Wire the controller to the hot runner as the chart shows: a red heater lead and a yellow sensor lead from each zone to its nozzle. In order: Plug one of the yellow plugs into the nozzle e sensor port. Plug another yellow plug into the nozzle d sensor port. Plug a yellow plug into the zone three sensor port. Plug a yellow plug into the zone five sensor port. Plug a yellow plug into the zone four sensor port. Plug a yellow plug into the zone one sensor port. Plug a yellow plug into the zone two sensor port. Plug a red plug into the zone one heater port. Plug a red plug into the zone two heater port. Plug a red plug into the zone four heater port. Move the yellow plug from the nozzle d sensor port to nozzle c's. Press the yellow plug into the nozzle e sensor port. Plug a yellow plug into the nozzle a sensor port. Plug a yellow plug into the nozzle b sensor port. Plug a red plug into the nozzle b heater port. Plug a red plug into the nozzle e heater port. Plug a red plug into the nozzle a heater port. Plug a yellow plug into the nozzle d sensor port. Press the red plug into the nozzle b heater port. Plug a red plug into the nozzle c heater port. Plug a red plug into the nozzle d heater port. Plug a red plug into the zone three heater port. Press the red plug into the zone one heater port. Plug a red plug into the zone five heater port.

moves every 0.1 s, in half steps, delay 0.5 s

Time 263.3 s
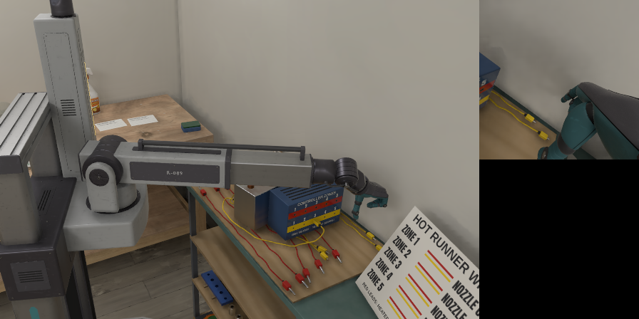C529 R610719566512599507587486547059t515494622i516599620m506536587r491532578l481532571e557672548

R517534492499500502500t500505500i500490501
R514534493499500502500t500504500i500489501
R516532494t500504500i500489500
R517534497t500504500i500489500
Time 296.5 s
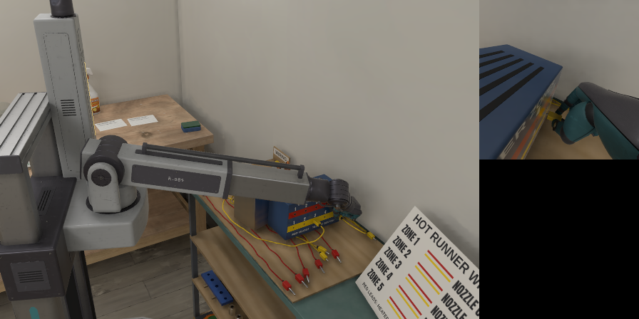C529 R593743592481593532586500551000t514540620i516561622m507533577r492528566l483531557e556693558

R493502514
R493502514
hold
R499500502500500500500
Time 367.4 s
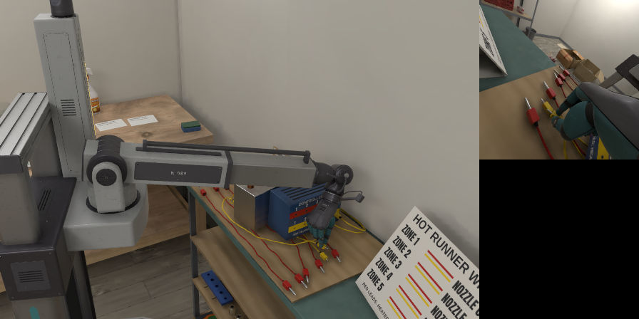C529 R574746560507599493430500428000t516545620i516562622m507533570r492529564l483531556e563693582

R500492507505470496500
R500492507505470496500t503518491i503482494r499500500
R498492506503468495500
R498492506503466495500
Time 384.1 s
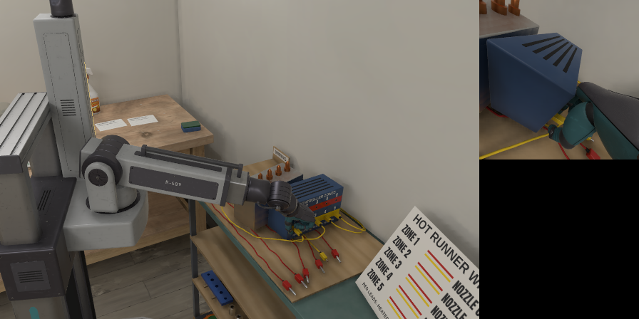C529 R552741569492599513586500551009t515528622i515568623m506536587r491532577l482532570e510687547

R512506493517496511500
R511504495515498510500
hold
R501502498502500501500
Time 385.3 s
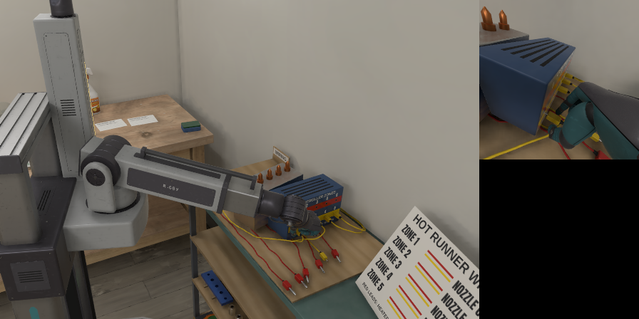C529 R555742568480593531584500554008t515529622i515566623m506536587r491531578l482532570e519692538

Rt500504500
Rt500502500i500503500
Rt501514494i502484497m500499498r500500498l501500499
Rt504529484i506466489m500498496r500499496l501500497
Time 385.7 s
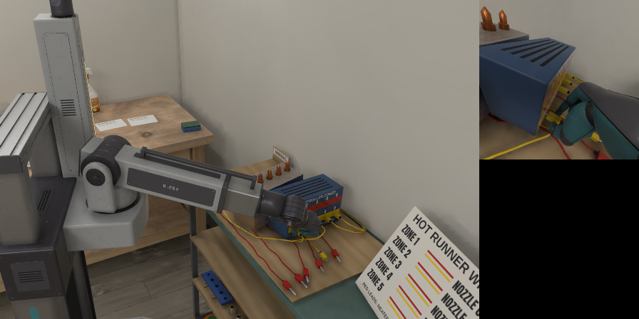C529 R555742568480593531584500554000t515534622i516562622m506536587r491531578l482532570e519692538

Rt507539473i509456478m500498496l502499496
Ri508460480m500498496r500499496l502499496
Rt507539474i509459478m500498496r500499496l502499496
R502498501m500498496r500499496l501499496
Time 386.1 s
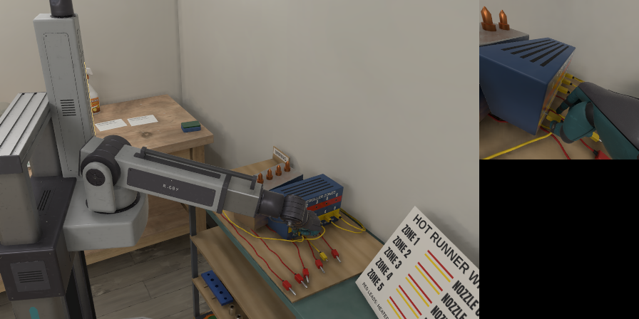C529 R555742568480593531584500554001t515537622i515569623m506536587r491531578l482532570e519692538

Rm500498496r500499496l501499496
Rm500498496r500499496l501500497
Rt507539473m501499496r500499496l501500497
Rm501499496r500499496
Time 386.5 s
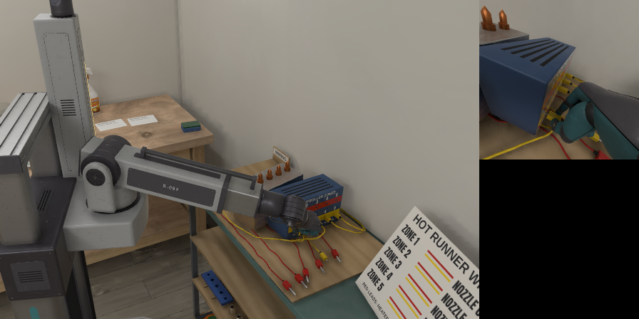C529 R555742568480593531584500554000t516541621i516561622m506535584r492530574l483531565e519692538

R501500503
R498500503m500499496r500500496l500501499
R498500503
R495500504m500499496r500500496l500501499
R492500504m500499496
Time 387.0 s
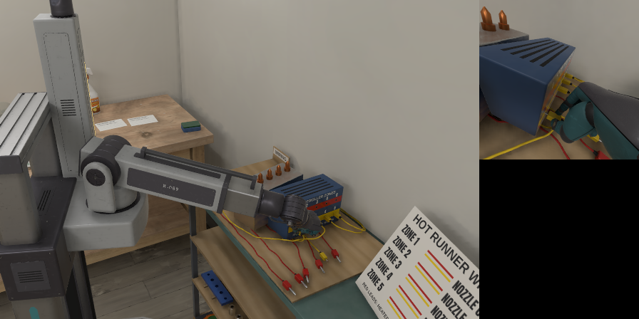C529 R555742568480593531584500554000t515540621i516561622m506534580r492529569l484530560e519692538

R491500506
R491500506t508537475m500499496r500500497
R490500508m500499496
R490502508
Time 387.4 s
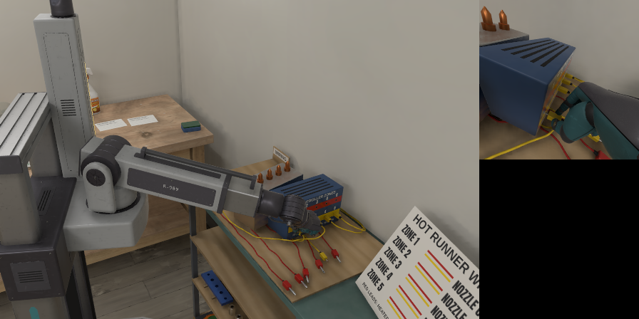C529 R555742568480593531584500553000t515541621i516562622m507534578r492529567l484531558e519692538

R490502508
R502500501
Rt507535476i509456477m500500499
hold
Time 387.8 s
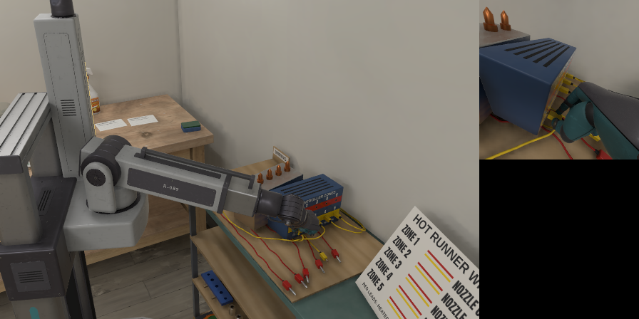C529 R554742568480593531585500553000t515542620i516563622m507533574r492528565l483531557e518692539

R500500500500500500500
hold
hold
R499500502
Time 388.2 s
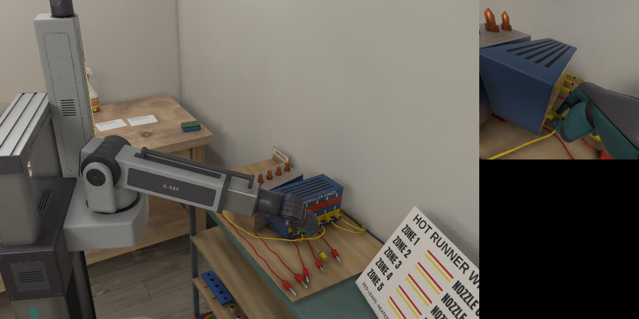C529 R554742569480593531585500553000t515542620i516563622m507532571r492528564l483531556e518692539

R498502503
R498502503
hold
hold
R495500504
R494500506
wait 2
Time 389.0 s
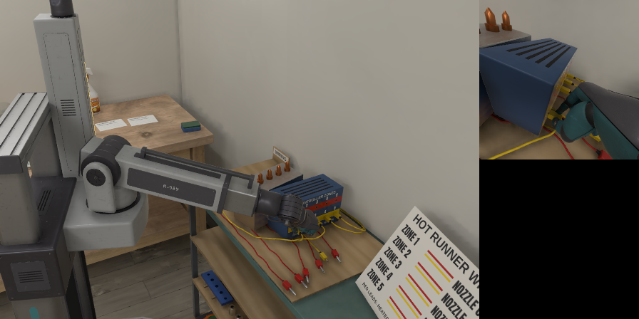C529 R554742569480593531585500553000t515543620i516563622m507533570r492528564l483531556e518692539

hold
R499502502
R502502497
R503500495
R504500493500498500500
R504500493
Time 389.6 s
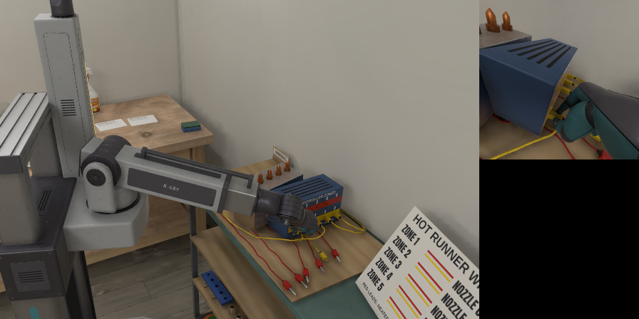C529 R553742569481593531585500553000t514543620i516563622m507533570r492528564l483531556e517692539

hold
hold
hold
hold
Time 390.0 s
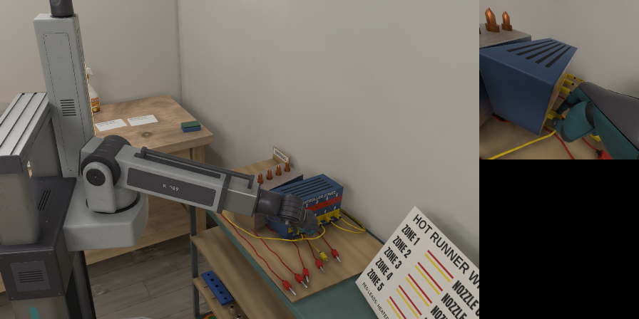C529 R554742569480593531585500553000t516543620i516563622m507533570r492528564l483531556e518692539

R502500497t503519490i504476492r500500499
R501500498t499500500i499500500r500500501l500500501
Rt499500500i499501500r499500500l500500499
Rt498499500i496500500r500500499l501500500
Ri499500500r500500499l501500500
Rt500499500
Rt500495500i500504500m500500501r500500501l500500501
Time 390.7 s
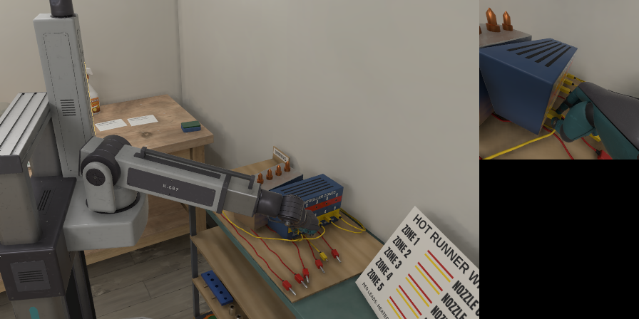C529 R554742569480593531584500554000t517542620i518563623m507532570r492528564l483531556e518692538

Rt499489500i499506500m500500503r499501505l499500502
Rt499489501i499506500m500502510l499501507
Ri499503500m500501507r499503507l499501511
R504494498i500499500m500500508r500501505l500501510
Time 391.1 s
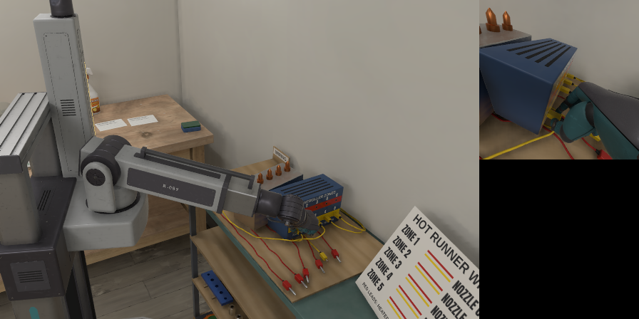C529 R554742568480593531584500554000t516540621i516566623m507532570r492528565l484531556e518692538

R506482494i500498500m500501506l500500504
R508474488500502500500i500497500r500501503l500501502
R511472483500506500500i500497500m500501503r500501503l500501502
R513478485497516501500i500497500m499502504
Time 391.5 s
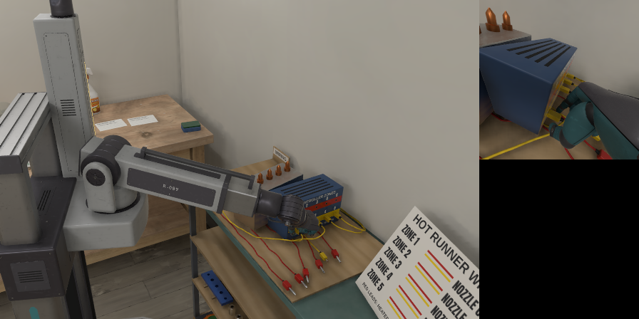C529 R554742568480593531584500554006t515532621i515571623m507533574r492529568l483531559e518692538

R515488486494528501500r500500502l500501502
R513494487496534499500l500500503
R513494487494536498500
R514494490493538500500l500500501
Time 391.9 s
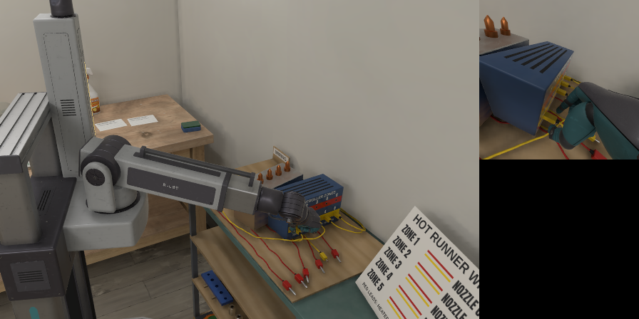C529 R555738567481593531585500553009t515528622i515570623m507534583r492531575l482532567e518689537

R516496491493538500500
R516498491494536498500
R516496491494536498500
R514498493493536500500
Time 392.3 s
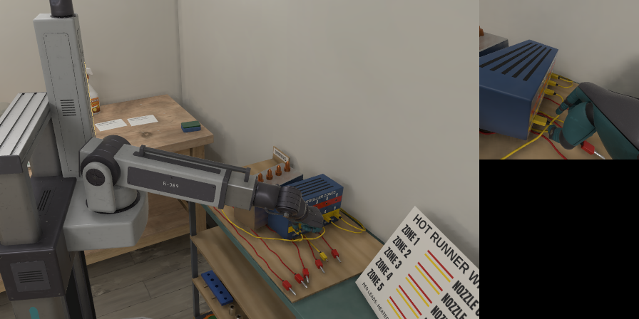C529 R558735564487594532594501534009t515528622i515567623m506536587r492531578l482532570e516685538

R514498493493536500500
R514500493493536500500
R513500495493538500500
R513500495493538500500
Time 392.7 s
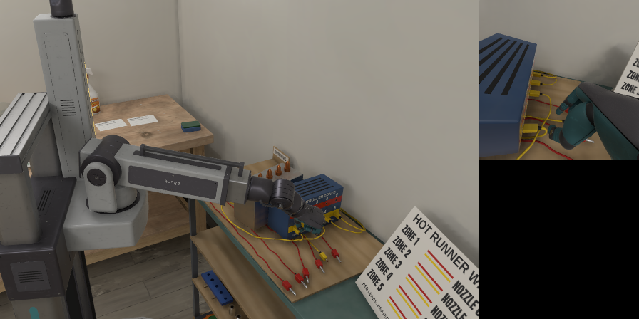C529 R561734561496595530600502506009t515528622i515567623m506536587r492531578l482532570e512684543

R512500493491536499500
R512502493493536500500
R511502495497538501500
R511502495497538501500
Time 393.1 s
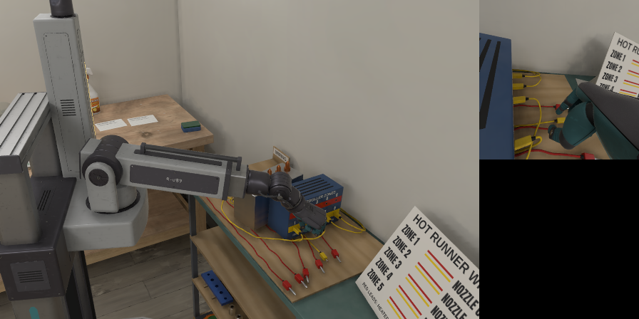C529 R564733560503596526598502482009t515528622i515567623m506536587r492531578l482532570e510682549

R509502494499538502500
R510502492499536502500
R510502492499536502500
R509502494499536502500
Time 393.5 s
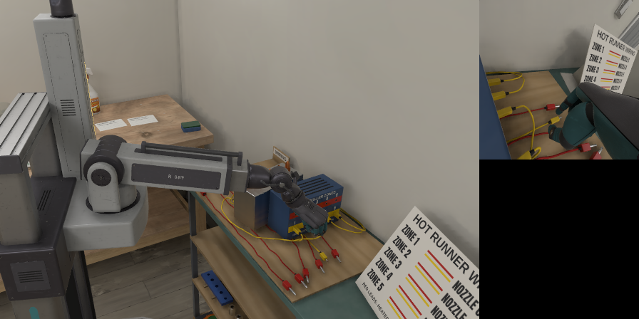C529 R567733558510598519588500452009t515528622i515567623m506536587r492531578l482532570e511682557

R509504494499536502500
R508504496499530502500
R505502496
hold
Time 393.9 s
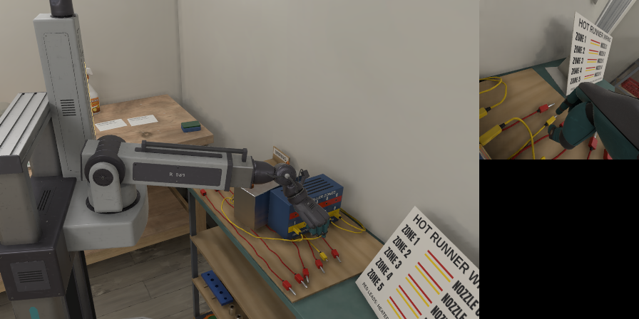C529 R569733557514598516573500432009t515528622i515567623m506536587r492531578l482532570e514682563

hold
hold
hold
hold
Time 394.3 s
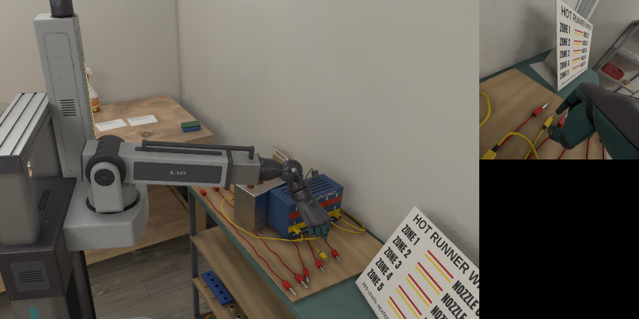C529 R570734555517598511552501414009t515528622i515567623m506536587r492531578l482532570e520683568

hold
R503502499
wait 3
R505500496499516502500
R508502496499532502500
R508504496499538502500
R508504496499536502500
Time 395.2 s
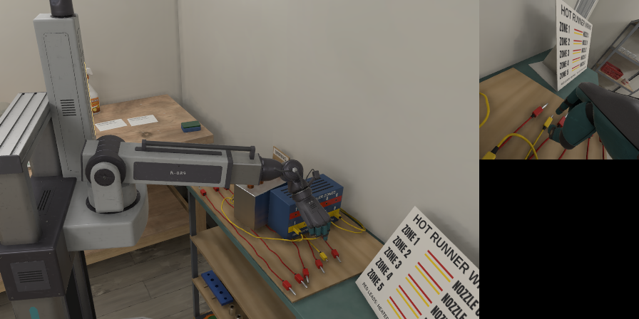C529 R571734555517598511552501415009t515528622i515567623m506536587r492531578l482532570e520683569

R509504494499536502500
R506504494499538502500
R505504496499538502500
R507504497499536502500
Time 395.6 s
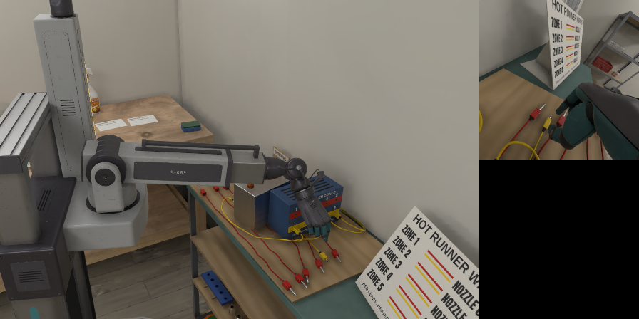C529 R572734555518598508538500408009t515528622i515567623m506536587r492531578l482532570e523683571

R507504497500536500500
R504506498500536500500
R503506499500536500500
R503506499500538500500
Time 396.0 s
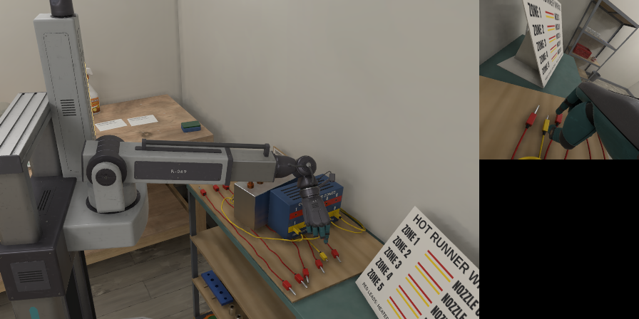C529 R573735553519598502510500401009t515528622i515567623m506536587r492531578l482532570e531684575

R502508497500536500500
R502510497498536499500
R504512498498538499500
R504512498500538500500
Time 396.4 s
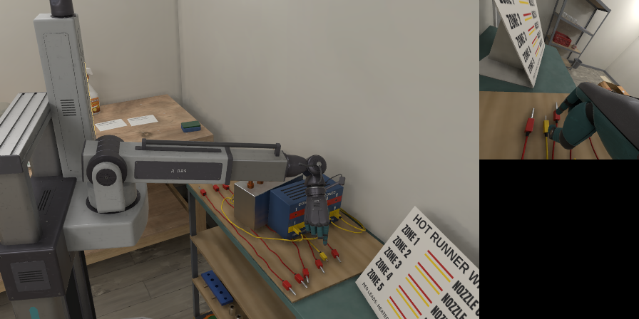C529 R573736553519598497482500402009t515528622i515567623m506536587r492531578l482532570e540685578

R503512499500536500500
R503514499498536499500
R503514499498536499500
R501514498500536500500
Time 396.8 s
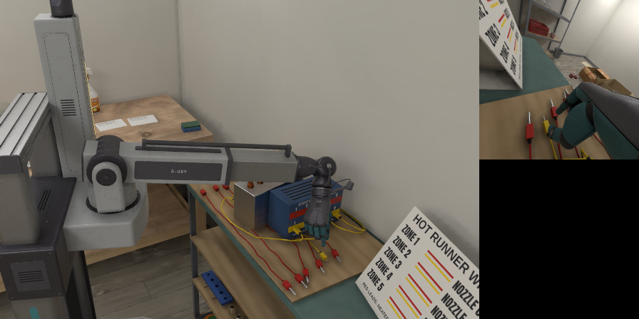C529 R574738553518598490455500411009t515528622i515567623m506536587r492531578l482532570e548687579

R501514498500536500500
R503514499500536500500
R503512499500528500500
R501508498500518500500
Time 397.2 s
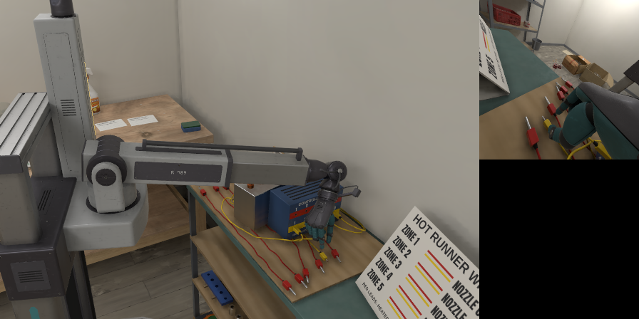C529 R574740552516598485434500424009t515528622i515567623m506536587r492531578l482532570e557689579

R501504498500510500500
hold
hold
R500504500500500500500
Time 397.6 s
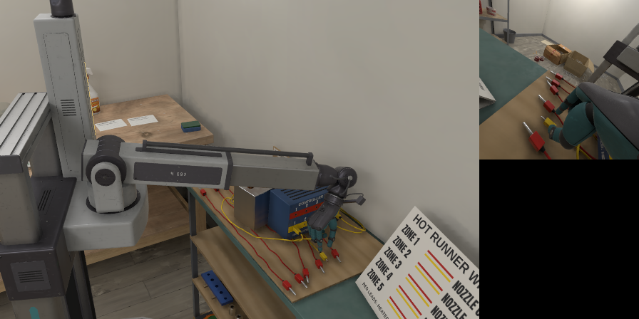C529 R574744552512597480415500448009t515528622i515567623m506536587r492531578l482532570e565692576

R500510500500502500500
R501516498
R501520498501502498500
R501522498
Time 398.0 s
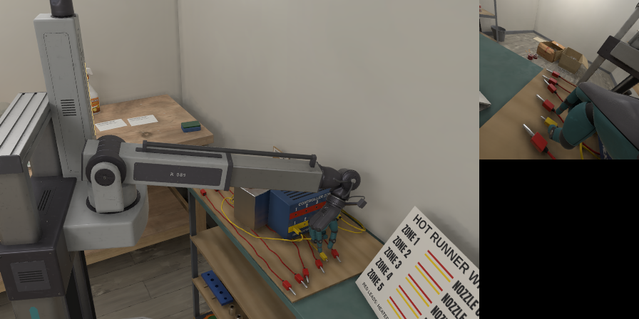C529 R574745552511597480412500453009t515528622i515567623m506536587r492531578l482532570e567693575

R501520498500502500500
R500514500
R500510500
hold
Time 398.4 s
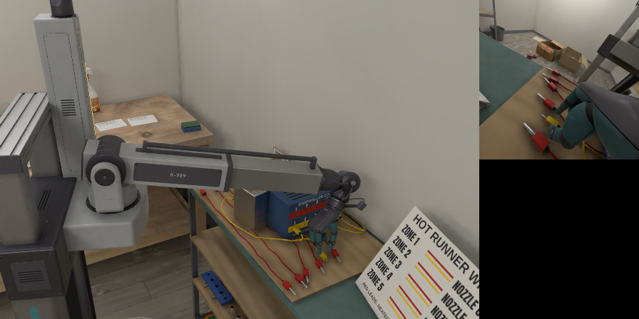C529 R574747552510597479411500454009t515528622i515567623m506536587r492531578l482532570e568695575

hold
hold
Rt500503500i500496499
Rt500505500i501494499
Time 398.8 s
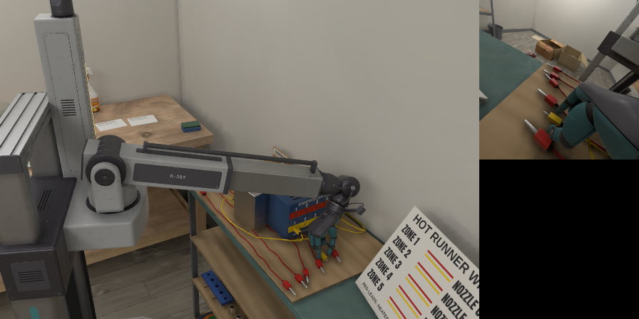C529 R574751552511597479411500455009t515528622i515567623m506536587r492531578l482532570e568699575

Ri500496499
Rt500504500i500501500
Rt500504500
Rt500504500i500503501
Rt499504500i499507501
Rt499504500
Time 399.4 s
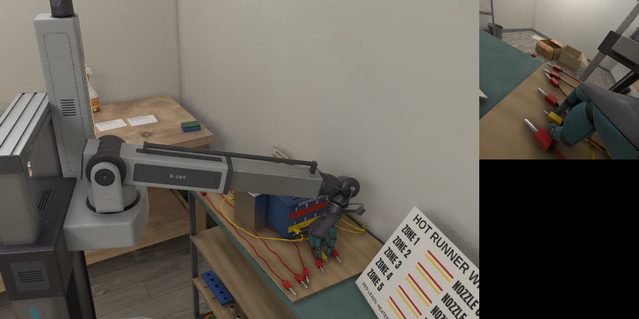C529 R574752552511597479411500455005t515530622i516564622m506536587r492531578l482532570e568699575

Rt500504500
Rt500504500
Rt500504500
Rt500504500
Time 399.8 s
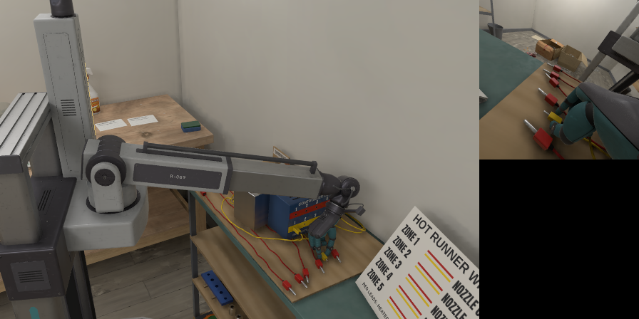C529 R574752552511597479411500455000t515535622i516565622m506536587r492531578l482532570e568699575

Rt500501499i500495500
Rt501512494i502484497m501499497r500500498l501500499
Rt503526486i505469491m501498496r500499496l501499497
Rt506538475i508459481m500498496r500499496l502499496
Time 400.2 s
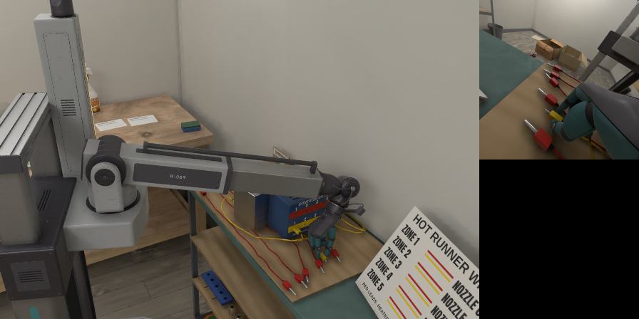C529 R574752552511597479411500455000t515539622i515570623m506536587r492531578l482532570e568699575

Rt507540472i509458479m500498496r500499496l502499496
Rm500498496r500499496l502500496
Rm500498496r500499496l501499496
Rm500498496r500499496l501499496
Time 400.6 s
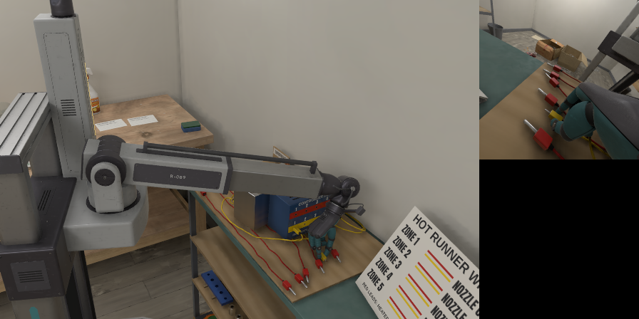C529 R574752552511597479411500455000t515541622i515564622m506537587r492531577l482532570e568699575

Rm500498496r500499496l500499496
R500496500m501498496r500499496
R498490503502500501500m501498496r500499496l500500498
R497482508t506538473m501498496r500499496l501501498
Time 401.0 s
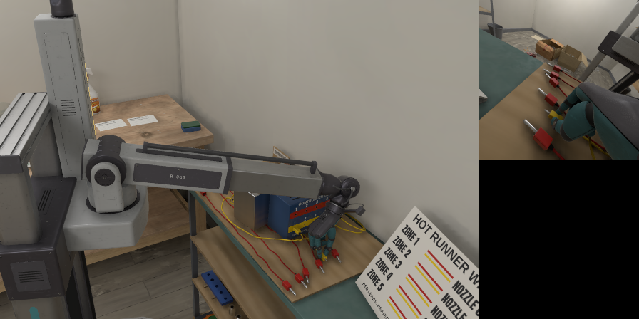C529 R574752552511597479411500455000t516542621i516563622m506536585r492530573l483531564e568699575

R496476509
R497476512502492501500
R495478514502478501500m500499496r500500497l500500499
R497480515501468498500
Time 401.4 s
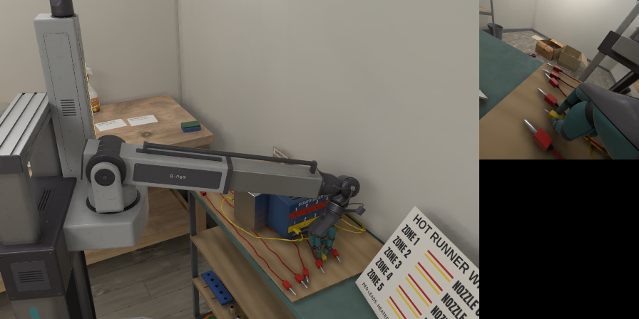C529 R574751552510597479411500455000t516543621i516564622m506536583r492529568l483530560e568699575

R498480513501464498500
R500482514501462498500m500499496r500501498
R500484514501462498500
R498486513501462498500t506537474m500499496
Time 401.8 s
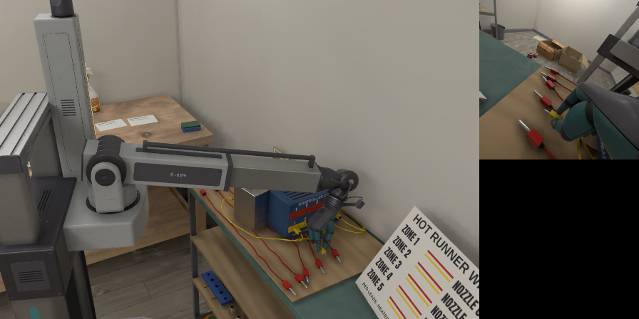C529 R573746555511598481413500451000t516543621i516564622m507536582r492528566l484531557e567695577

R498488513501462498500i509457478m500499496
R499490512503462499500
R498490511502462501500m500499496
R498490511500462500500
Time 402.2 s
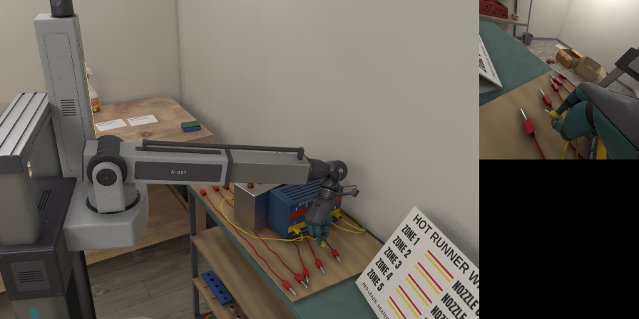C529 R573742558516598486430502429000t516543621i516564622m506535579r492528564l483531556e559691582

R498494511501462498500m501499497
R498496511501462498500
R499496509503464499500m500499497
R497496508503464499500
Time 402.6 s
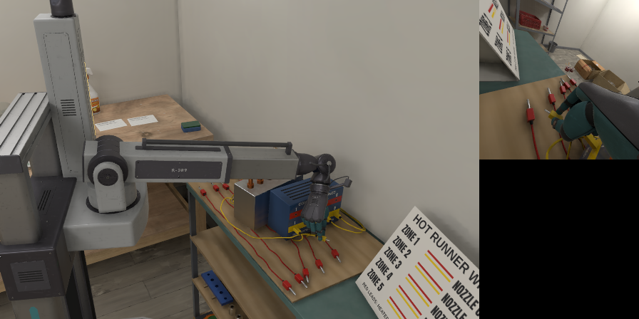C529 R573739562520598493453503412000t515543621i516564622m506535575r492529564l483531556e549688586

R497498508501462498500
R497498508501462498500
R498498506503462499500
R498498506503462499500
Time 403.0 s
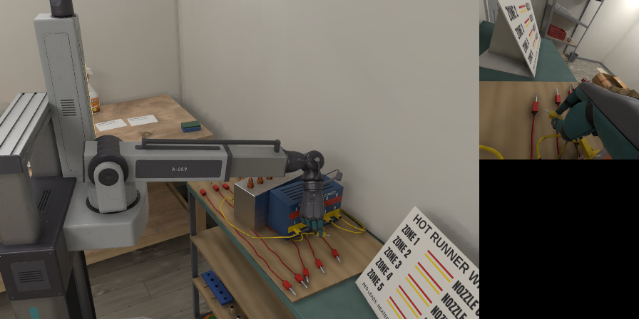C529 R572738564521598498478503403000t515543621i516564622m507534572r492529564l483531556e540686587

R497498505501462498500
R497500505501462498500
R495500504500462500500
R496500502500472500500
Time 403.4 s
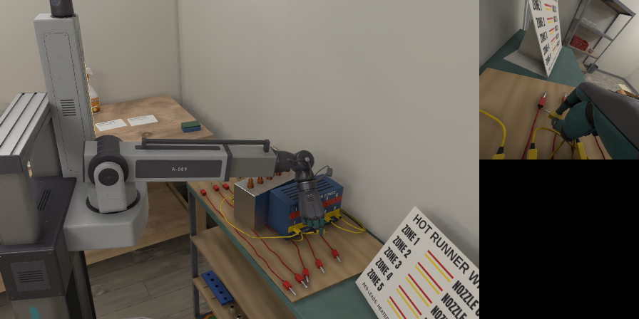C529 R571737567521598507510505401000t515543621i516564622m507533570r492529564l483531556e532685585

R500500500500486500500
hold
hold
hold
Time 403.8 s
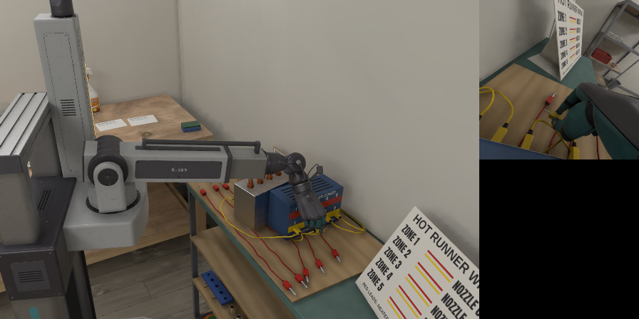C529 R570737568518597513538505408000t515543621i516564622m507533570r492529564l483531556e524685581

hold
R500502500503484499500
R497502501503468499500
R496502502500462500500
R497502505500462500500
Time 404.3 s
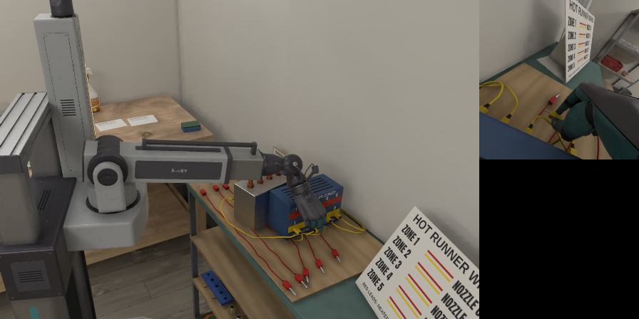C529 R570737569517598515547505412000t515543621i516564622m507533570r492529564l483531556e521685579

R496502502501462498500
R497502501501462498500
R496502502500462500500
R496502502498462499500
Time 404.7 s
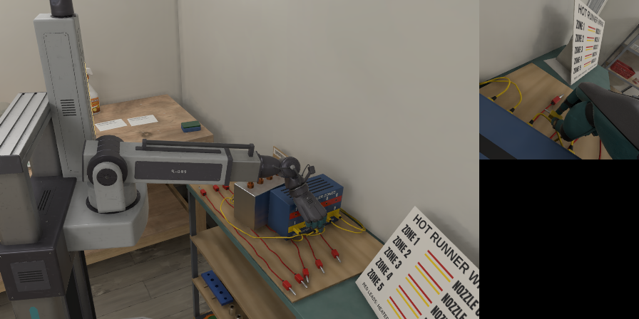C529 R570738569515597518557506418000t515543621i516564622m507533570r492529564l483531556e519685576

R497502501499462497500
R497502501501462498500
R497504501501462498500
R497504501501462498500
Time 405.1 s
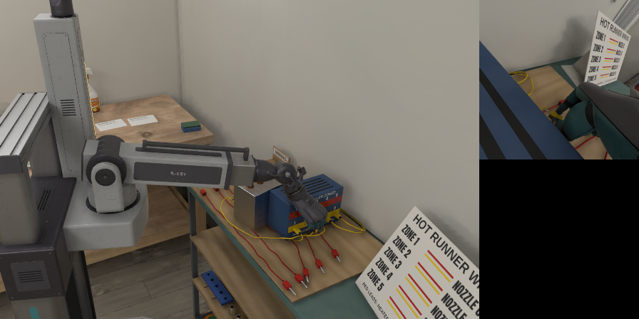C529 R568738570509597521580506441000t515543621i516564622m507533570r492529564l483531556e515685570

R498504499500462500500
R500506500500462500500t507536475
R500506500501462498500
R497506501501462498500
